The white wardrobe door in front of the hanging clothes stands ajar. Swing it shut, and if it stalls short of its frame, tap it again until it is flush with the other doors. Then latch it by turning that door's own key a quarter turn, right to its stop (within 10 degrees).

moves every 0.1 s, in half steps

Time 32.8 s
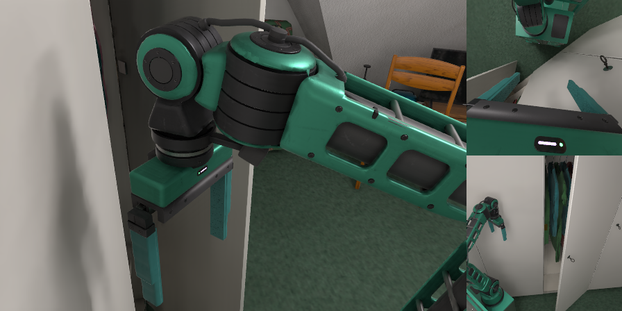C531 R492604342500600500446500416128e591561317

R502498498
R504498500
R504500502500500502497
R507500507498502504500
R511502513496502504493
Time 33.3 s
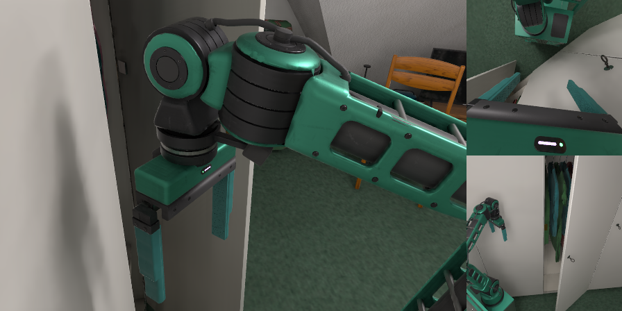C531 R493604343498600499445498416121e592561318

R516504522495502506500
R519504526493502509495
R523502531491504511500
R524504537491504511494
R529506544490506513500
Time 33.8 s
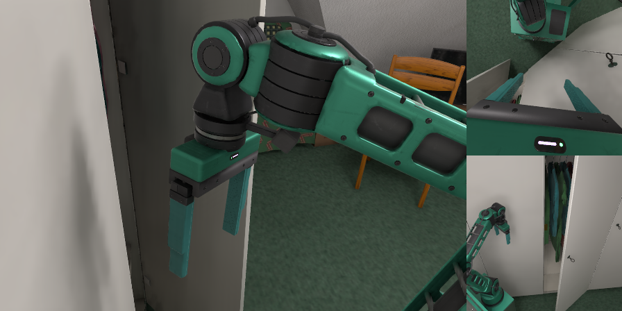C531 R497606351491599492443488418110e600564326

R533506548488506517492
R536508554486506517500
R539508563484508518492
R539510565484508520500
R544512569484508520492
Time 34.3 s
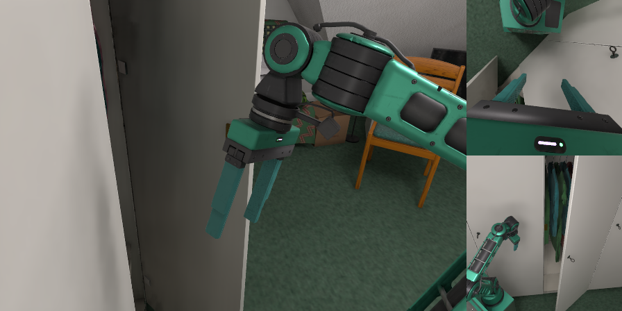C531 R507608367473594479442467426094e617572341

R543510567486508521500
R543510567484508520491
R539510565484508520500
R537510567484508520492
R537508567484508520500
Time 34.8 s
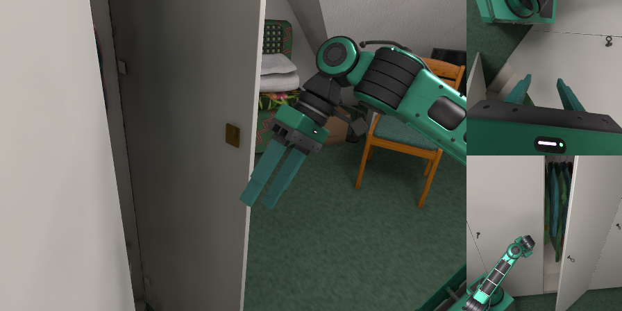C531 R518612387452581466446442438069e633587354

R537510569484508518492
R537512569484508518500
R532512570486508521492
R532510572486508521500
R530508572484508520500
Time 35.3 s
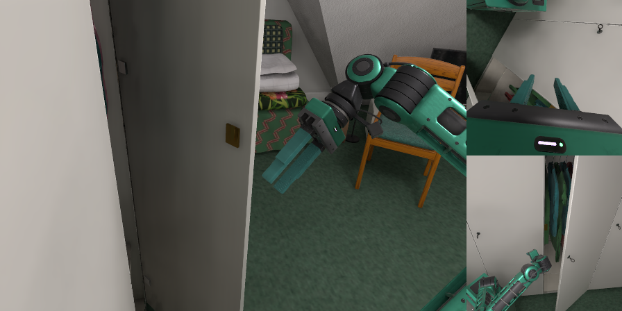C531 R526615405437566460454426451053e643602366

R524506555488506515500
R511502525495504506500e487514543
hold
R502498498e478496534
hold
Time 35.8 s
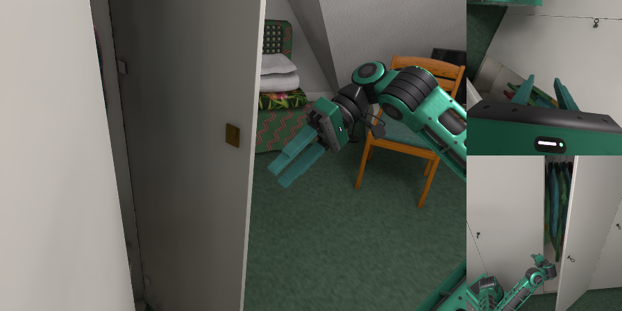C531 R529616413431559458458420457053e645609373

Re473496539
Re471496543
Re471498543
Re471496541
Re468500551
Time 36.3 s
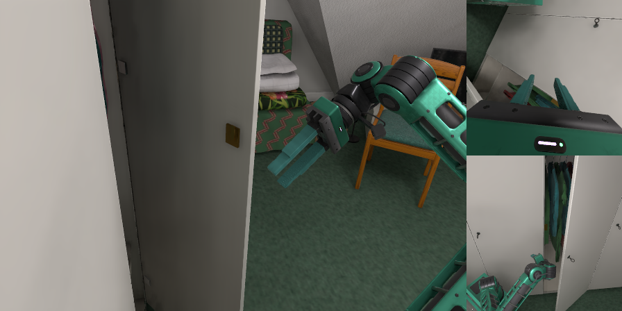C531 R529616413431559458458420457053e643609378

Re468500551
R510502517496500504495e472512555
R522508553488504513500
R532514576484506518500
R531512580484508520505
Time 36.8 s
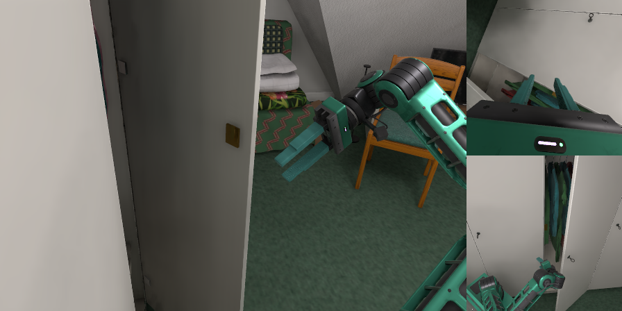C531 R534618425424548456465413466048e642615385

R527512582484508520500
R529510582484508520500
R527506582484508520500
R523504585484510520500
R516504586484510520500
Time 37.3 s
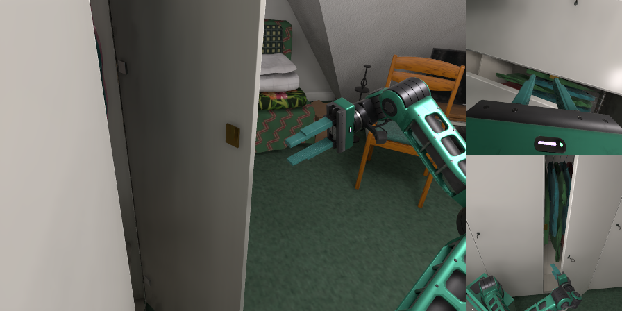C531 R540620448414525456481403483048e642628396

R507504583484508520500e460552572
R497502578484508520500
R486500571486508519500
R481498562486506517500
R474498551488506515500
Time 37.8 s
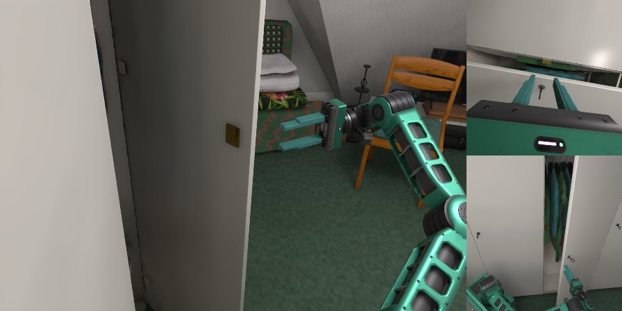C531 R538621466409506459496400496048e634641410

R475498545491506511500
R476498538
R479496528
R483498522
R488500517
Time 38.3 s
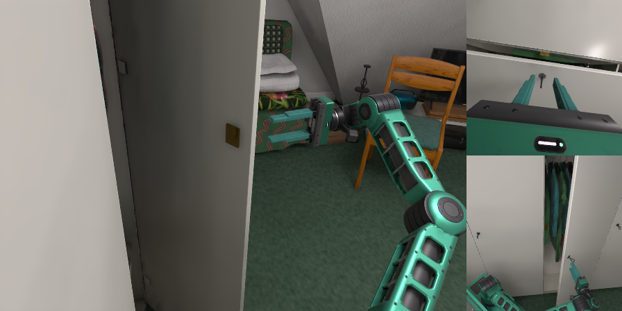C531 R531621477408500461500400500048e626644417

R493498509
R498498504
hold
hold
hold
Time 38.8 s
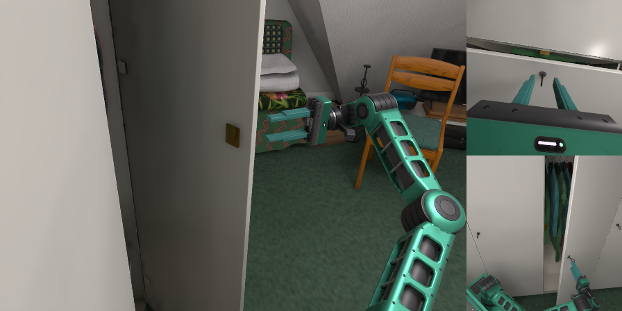C531 R530621478408500461500400500048e625644418

hold
hold
R504496498
hold
hold
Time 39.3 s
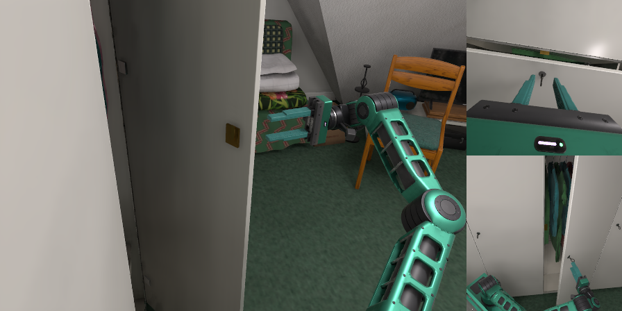C531 R530621478408500461500400500048e625643418

hold
hold
Re493512507
Re504522504
Re504524502
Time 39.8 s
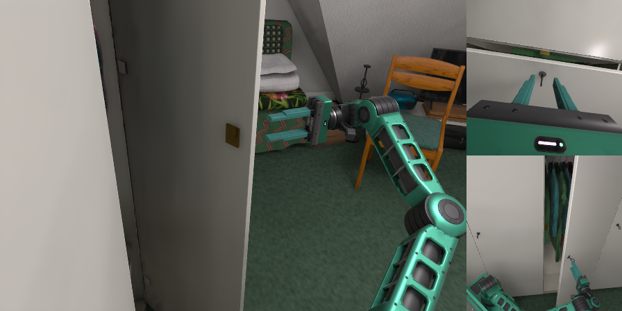C531 R530621478408500461500400500048e627645417

Re504524504
Re502520504
Re500518504
Re497516506
hold
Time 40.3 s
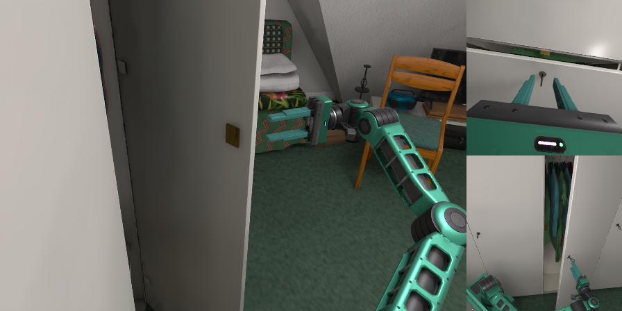C531 R530621478408500461500400500048e631650415

Re493512507
hold
Re491510509
hold
hold
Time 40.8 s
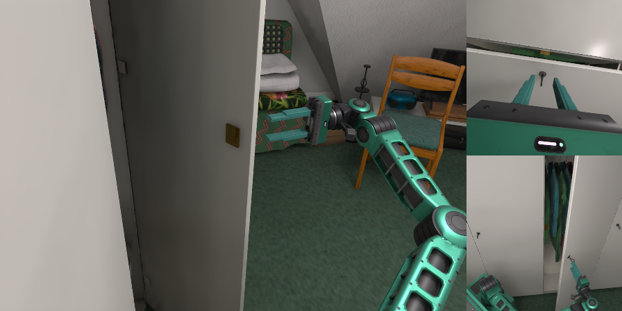C531 R530621478408500461500400500048e633652414

hold
Re482506516
hold
Re475506521
hold
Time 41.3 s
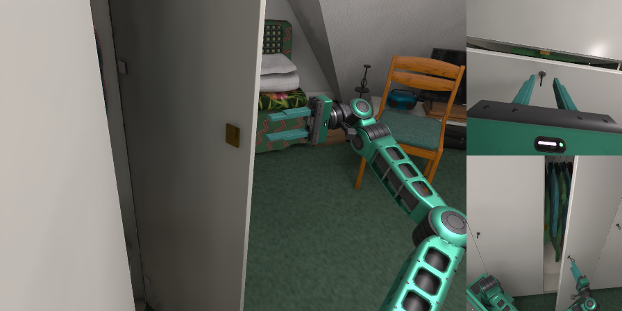C531 R530621478408500461500400500048e632653415

Re469504527
Re464506530
R498500496
R495500493500498500500
R489500493
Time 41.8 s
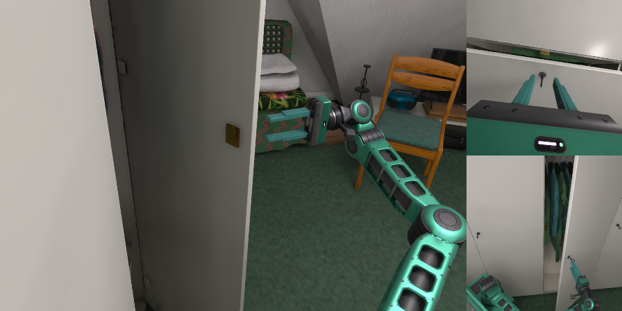C531 R529621477408500461500400500048e630654417

R485500492
R485500490
R483498492
R481498492
R481500490
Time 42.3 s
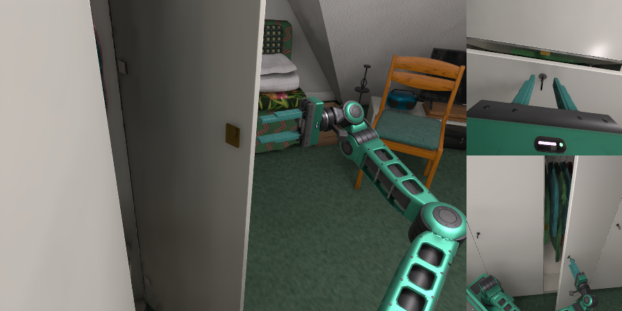C531 R523621475408500461500400500048e630652417

R481502490
R481500492
R481500492
R481498490
R481498490
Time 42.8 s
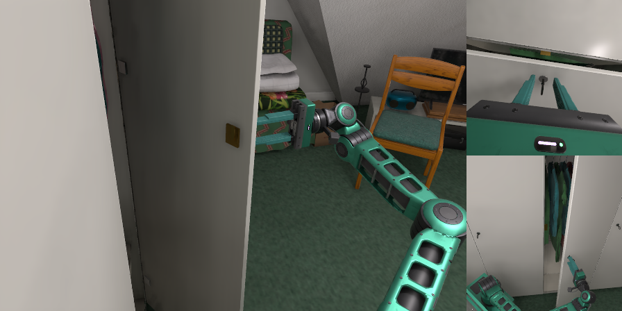C531 R518622473408500461500400500048e630649416

R481500492
R481500492
R481500490
R483498486
R482496482500502500500e483476506
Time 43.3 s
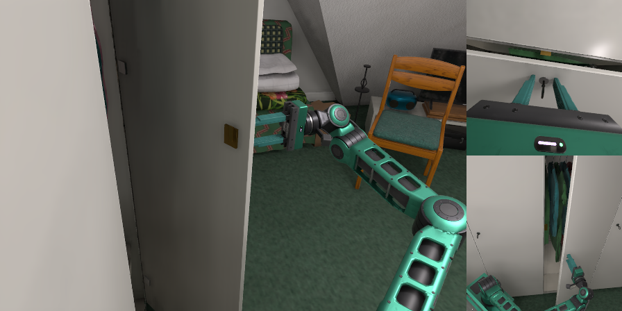C531 R513622471408500461500400500048e630646415

R480496480
R482498478500502500500
R483498476
R483498476500502500500
R482500478
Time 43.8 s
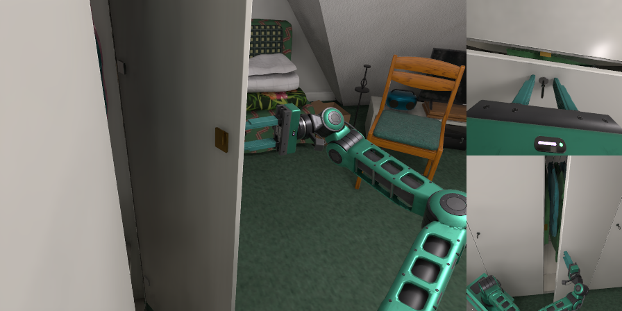C531 R506622465407500463500400500048e631639412

R481500476502502500500
R477500475502502500500
R477498475500504500500
R475498475
R475496475500502500500
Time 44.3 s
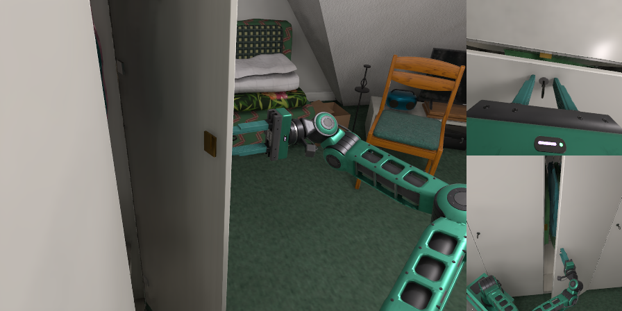C531 R500622459406500465500400500048e632633408

R472498477500502500500
R472498477500502500500e475472507
R470500477500504500500
R471498475
R472498477502502500500
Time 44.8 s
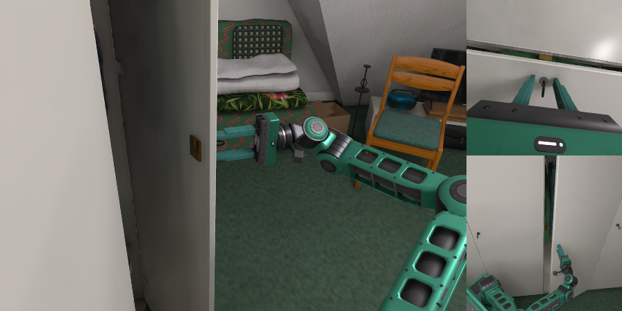C531 R490622452406500467500400500048e631626405

R472500479500502500500
R472498481500502500500
R470498481500504500500
R470498479
R470498479500502500500
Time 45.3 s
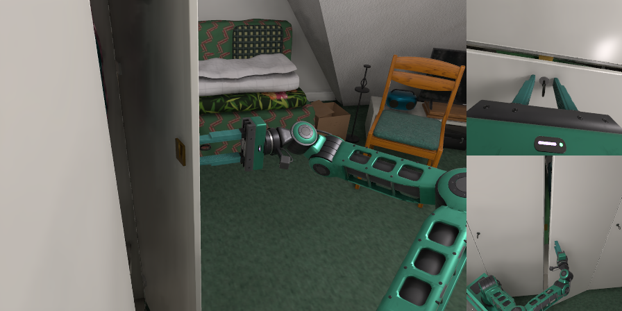C531 R482622447405500470500400500048e629620404

R470496479500502500500e474494519
R470496479500504500500
R472498481
R470498481502502500500
R470498482500502500500
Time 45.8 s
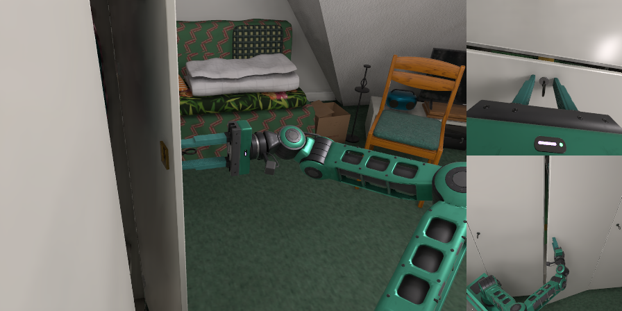C531 R473622442404500472500400500048e626617404

R472496483500502500500
R474498485500502500500
R474498485500502500500
R474498485500504500500
R474498485
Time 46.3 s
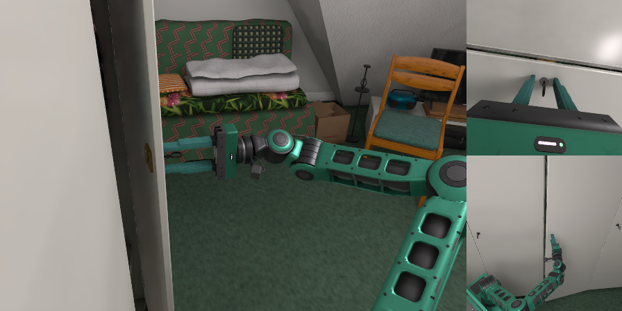C531 R464622438403500474500400500048e622613405

R477498489
R479498492500502500500
R479498492
R479498492500502500500
R479498492
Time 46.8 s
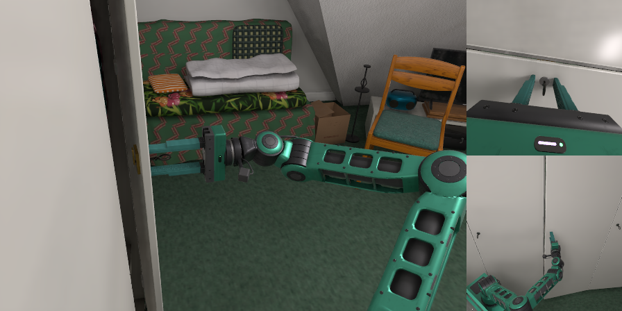C531 R458623436403500476500400500048e619611407

R481496492500502500500
R483496492
R483496492500502500500
R485496492
R487496494500502502500
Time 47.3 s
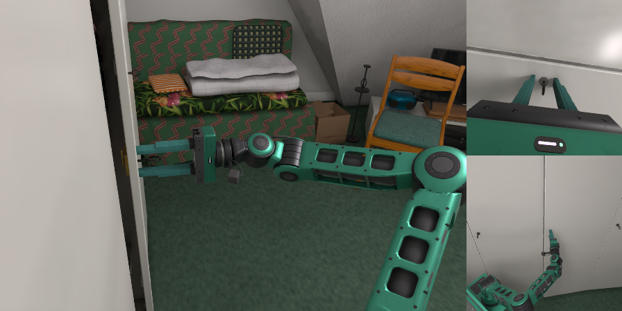C531 R452622434403500477500400500048e615610408

R488498497
R489500495500502500500
R489500495
R491498495
R492498495
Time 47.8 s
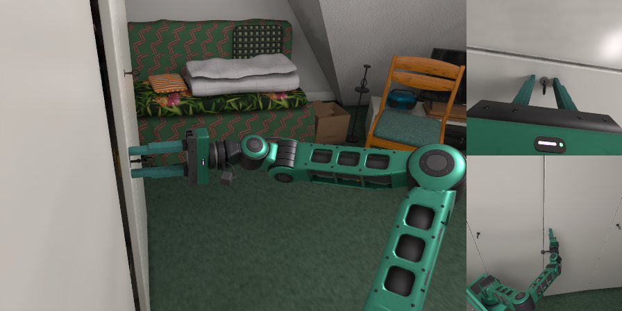C531 R449623433402500478500400500048e613609409

R494498495
R496498496
hold
hold
hold
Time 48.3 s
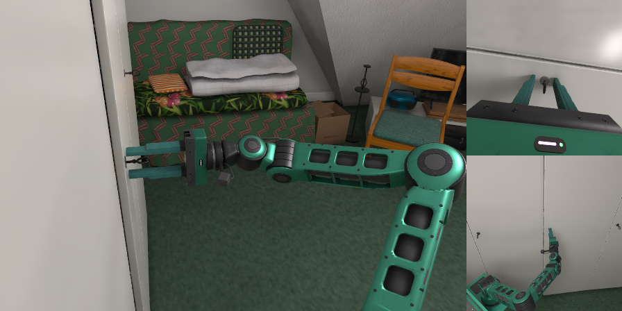C531 R448623433402500478500400500048e612609409

R500496498502502500500
R496496498
R494496497
R492496499
R492496497500502500500
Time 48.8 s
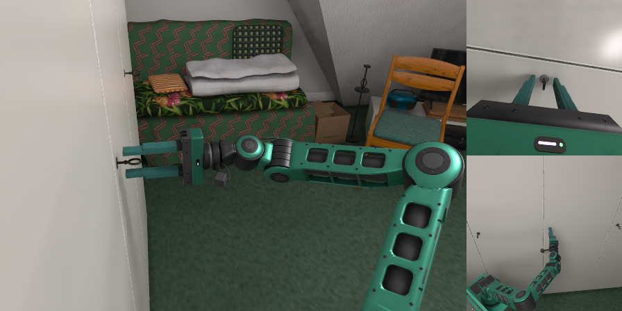C531 R445622433402500479500400499048e611608410

R494498495
R494498495500502500500
R494498499
R494496497500502502500
R494496497
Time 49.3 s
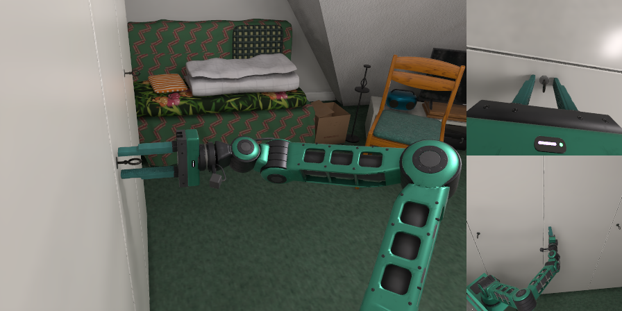C531 R443622432402500480500400499048e609608410

R492496495
R492498497
R492498497
R490496497
R500498498500500500500
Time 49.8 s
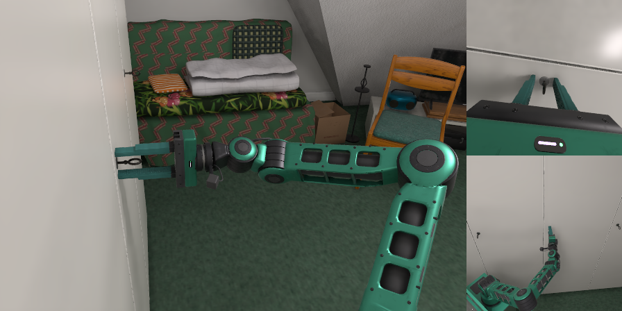C531 R442622432402500480500400500048e608608411

hold
hold
hold
hold
hold
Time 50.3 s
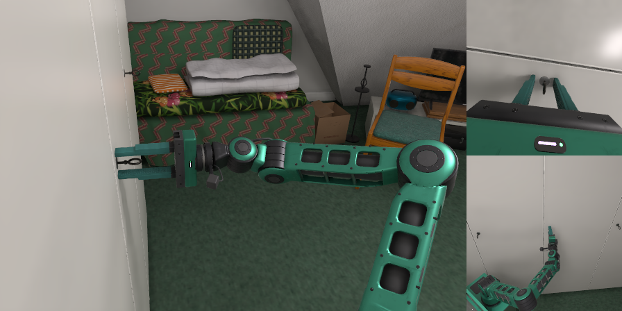C531 R442623432402500480500400500048e608608411

R508496501500500500494
R516496502500500500484
R526496505
R528496505500500500472
R528496505
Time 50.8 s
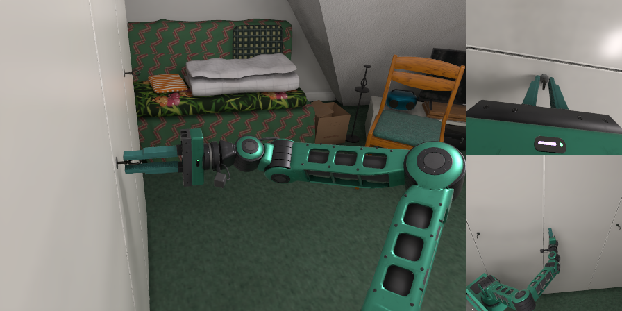C531 R446622433402500480500400500024e611608409

R526496503
R518496502
hold
R502498498
R502498498500498500480
hold
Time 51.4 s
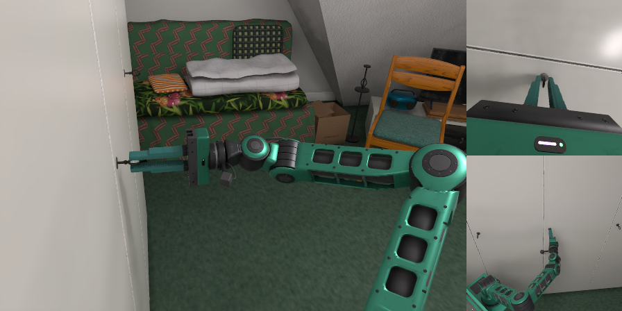C531 R449622433402500480500400500020e613609408

hold
hold
hold
hold
hold
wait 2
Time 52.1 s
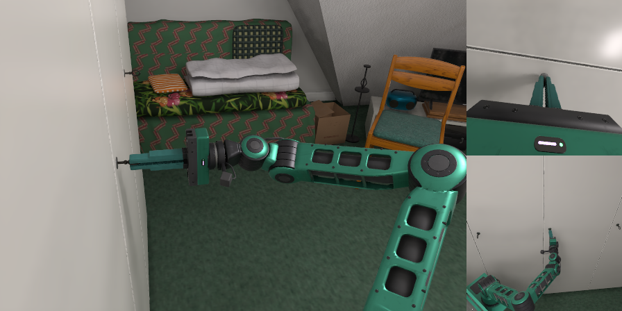C531 R449622433402500479500400500006e613609408

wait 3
R504494500
hold
hold
R502492500506500501500
R502492500514500504500
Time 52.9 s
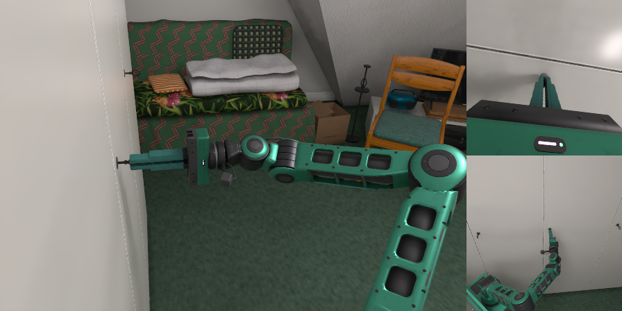C531 R449622433402500479501400497006e613609408

R504492500520500504500
R504492500526500505500
R504492500531500508500
R502492498535502508500
R502492500539502508500
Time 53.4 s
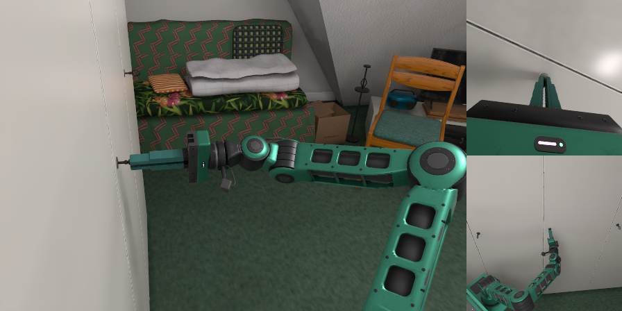C531 R449622433402500479506404474006e612607408

R502490500541502509500
R502490500541500509500
R502490500539500508500
R502490498541502509500
R504490498541502509500e469488511
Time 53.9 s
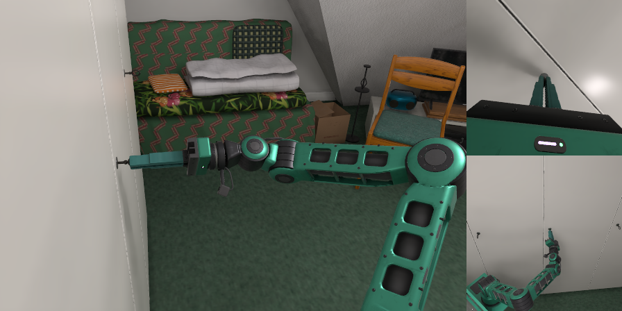C531 R449623434402500479514424437006e611604406

R504490498541502509500
R502490498541502509500
R502490498541502509500
R502488498539500508500
R504488496537500508500
